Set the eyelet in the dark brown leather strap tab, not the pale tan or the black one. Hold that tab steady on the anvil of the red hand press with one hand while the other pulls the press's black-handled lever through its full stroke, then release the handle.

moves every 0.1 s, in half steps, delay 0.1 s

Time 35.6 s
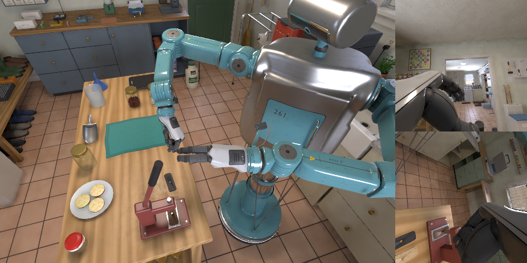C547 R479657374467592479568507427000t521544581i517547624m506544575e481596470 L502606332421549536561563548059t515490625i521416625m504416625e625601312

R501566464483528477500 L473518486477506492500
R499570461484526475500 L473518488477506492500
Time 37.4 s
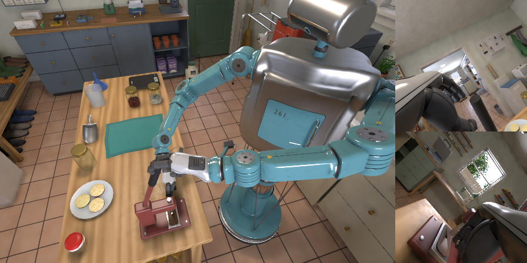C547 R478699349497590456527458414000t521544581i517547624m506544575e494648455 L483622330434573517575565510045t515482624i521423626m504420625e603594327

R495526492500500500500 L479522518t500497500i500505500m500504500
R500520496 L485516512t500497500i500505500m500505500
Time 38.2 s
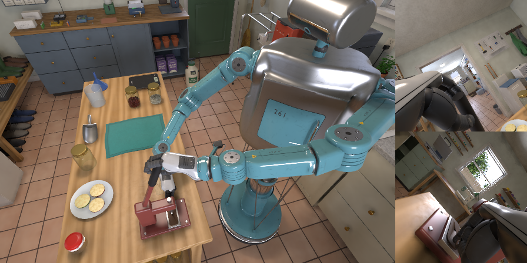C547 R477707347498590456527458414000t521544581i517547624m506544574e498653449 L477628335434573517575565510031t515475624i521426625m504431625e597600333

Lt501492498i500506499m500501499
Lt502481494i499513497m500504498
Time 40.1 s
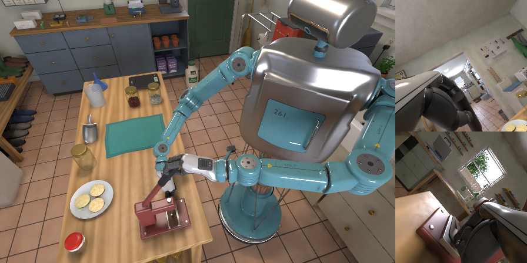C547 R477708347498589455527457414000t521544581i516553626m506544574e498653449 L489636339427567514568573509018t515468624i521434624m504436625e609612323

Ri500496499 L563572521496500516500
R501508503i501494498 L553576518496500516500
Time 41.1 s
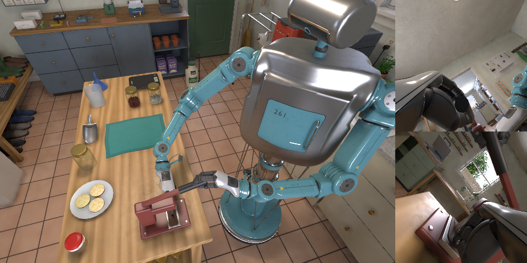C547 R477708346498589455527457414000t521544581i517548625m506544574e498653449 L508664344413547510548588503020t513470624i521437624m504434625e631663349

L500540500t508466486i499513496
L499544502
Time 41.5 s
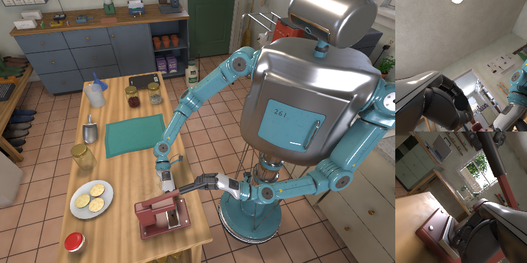C547 R477708346497589455527457414000t521544581i517547624m506544574e498653449 L509667344411545510545589503020t513466624i521432625m505429626e630665354

Ri501494498
R499512502 L494540500
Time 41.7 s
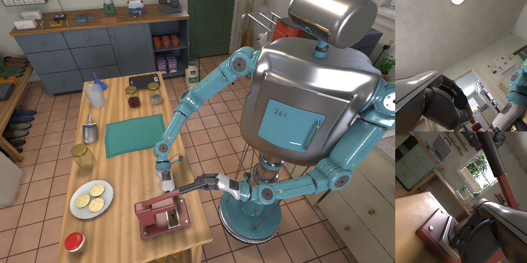C547 R477708347497589455527457414000t521544581i517547624m506544574e498653449 L509668345411544510545589503020t512464623i521430625m504427626e630665355

Ri501495498
hold
L492526499t506478490i499520494m501519495
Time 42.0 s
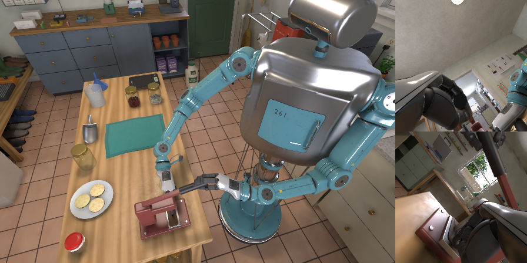C547 R477708346497589455527457414000t521544580i518546624m506544574e498653449 L509668345411544510545589503020t512463623i521430625m504427626e630665355

L490502498t505481492i499518495m501518496
L484476496503500486500t505483493i499517496m501517496
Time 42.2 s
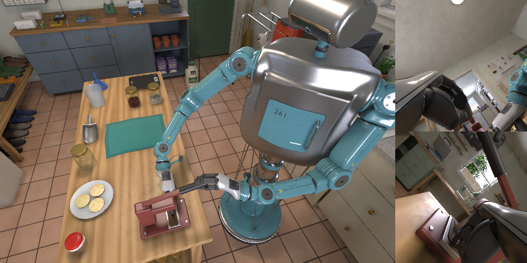C547 R477708346497589455527457414000t521544580i518546624m506544574e498653448 L509668345411545510545589503020t512464623i521430625m504427626e630665355

R499512504 L479450494504500484500t505482493i499513497m500515497
Ri500497499 L471432491504502482500t502488497i499505499m500505499
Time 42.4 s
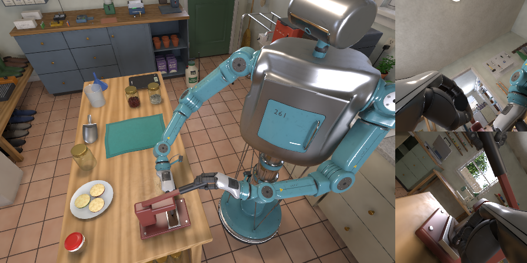C547 R477708346498589455527457414000t521544580i518545624m506544574e498653449 L508665344413547510548588503020t513468624i522434624m504431626e631664350

L463426491505502481500t500498500i500498500m500497500
Ri500498499 L455424488505500481500i500498500m500496500
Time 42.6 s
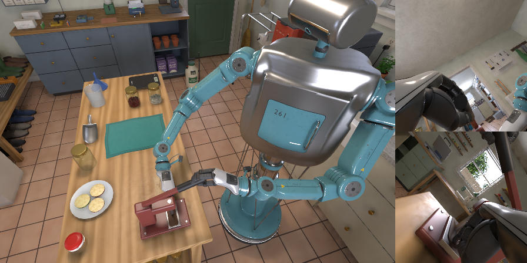C547 R477708346498589455527457414000t521544580i518545624m506544574e498653449 L506658344415552511552585504019t513467624i522434625m504432626e630656339

L450426486505500481500t499500500i500498500m500496500
Ri500498499 L444430484507500481500t499499500
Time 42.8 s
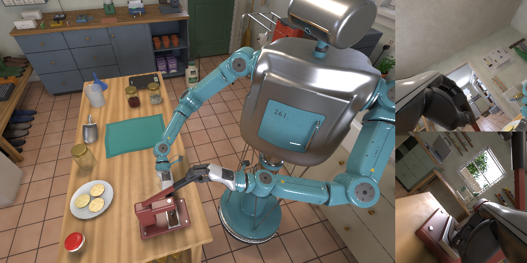C547 R477708346498589455527457414000t521544580i518546624m506544574e498653449 L502650343419557512558581506022t513467624i522431625m504429626e625642327

L443436481506500483500t499501500
L443444481504500484500t500506500i500496500m500495500
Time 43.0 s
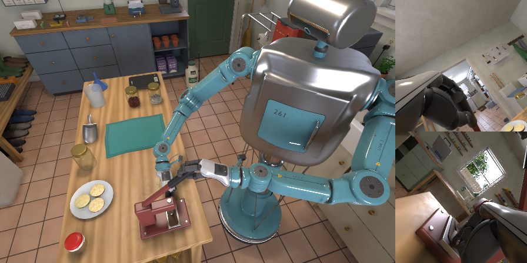C547 R477708346498589455527457414000t521543580i518546624m506544574e498653449 L496643341423562514563577508023t513467624i522429625m504428626e619628322

Ri500499500 L444452484504500484500t501512500i500492500m500495499
R499508502 L448460485503500486500t502510500i500494500m500497499
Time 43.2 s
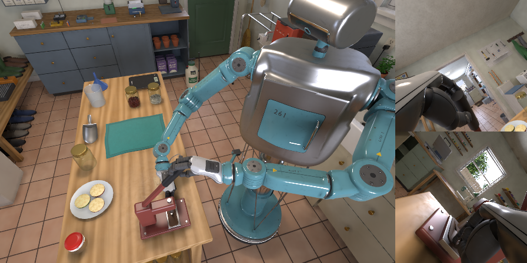C547 R477708346498589455527457414000t521543580i518546624m506544574e498653449 L490637339426566515567574509025t512468624i522428625m504427626e613617322

R499500502 L454470487503500491500t502510500i499491499m500496499
R500488500i500499500 L460476487503500492500t501507501i499494500
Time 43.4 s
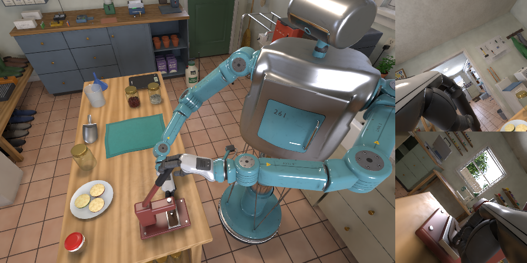C547 R477708346498589455527457414000t521544580i517546624m506544574e498653449 L485633338430569515571570510038t513476624i522422625m504423626e607608324

R500474500 L466480488503500492500t501508500i499491499m500496500
R500458504i500502501 L482476485500500494500t501507500i500492500m500496500
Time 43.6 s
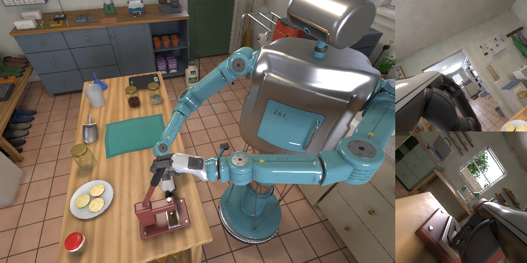C547 R477707347498590456527458413000t521544580i518545624m506544574e497653449 L481630336432571516573568511046t514480624i521417625m504421625e602603328

R503446514 L502472482t501506500i500495500
R505440532 L523466472501500498500t500506500m501496500
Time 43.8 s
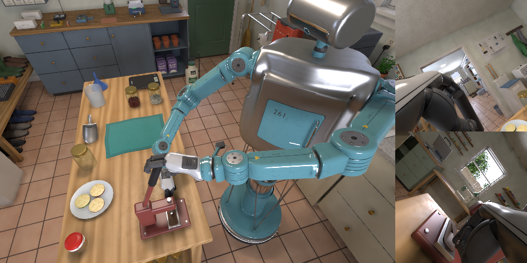C547 R477703347498590456527458413000t521544580i518546624m506543573e495650451 L478628335433573517575566511053t515485624i521413625m504419625e599599331

R507444556 L538460465t500505500i500501500m501496500
R509448574 L548450462t500506500i500499500m500495500
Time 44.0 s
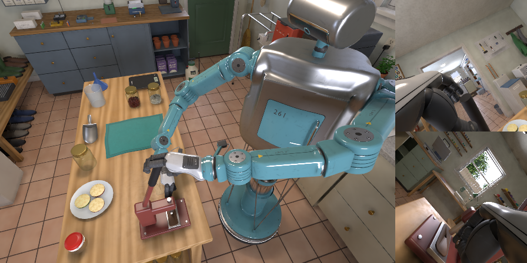C547 R477697350497590456527458413000t521544580i518547624m506544574e493646456 L480625332434573517575565511059t515488624i521410625m504417625e601596329

R513454586e499442585 L556444459t500505500m500496500
R515464580 L556446457t500505500i500497501m500495500
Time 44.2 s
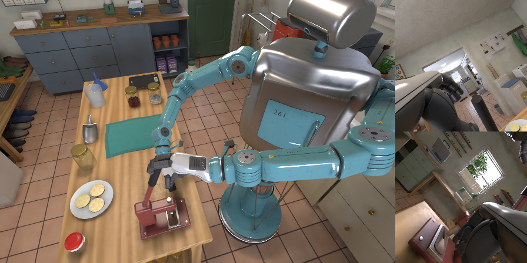C547 R478691357497590456527458413000t521544580i518547624m506544574e491639464 L485620328434573517575565511063t515491624i521411625m504415625e606591325

R515476563 L551450461t500504500i500499500
R509488540 L536464473i500501500
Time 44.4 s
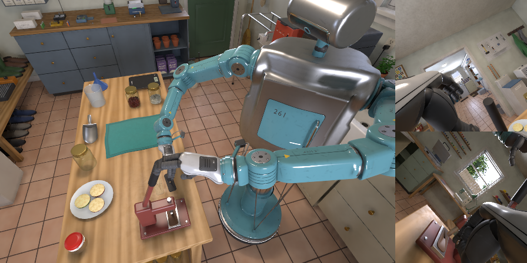C547 R480687366497590456527458413000t521544580i518547624m506544574e491634473 L491614324434573516575565511068t515494624i521409625m504412625e612586321

R504496518 L516482487
hold
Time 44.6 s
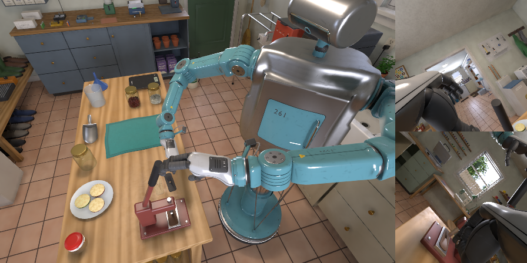C547 R481685371497590456527458413000t521544580i518547624m506544574e492631477 L495609320434573517575565511071t515496624i521409625m504410625e616582319

L498502499
hold
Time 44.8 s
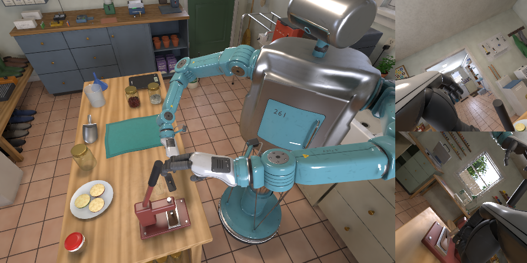C547 R481685371498590456527458413000t521544580i518547624m506544574e493630478 L496609320434573517575565511071t515496624i521410625m504410625e616582319

hold
hold
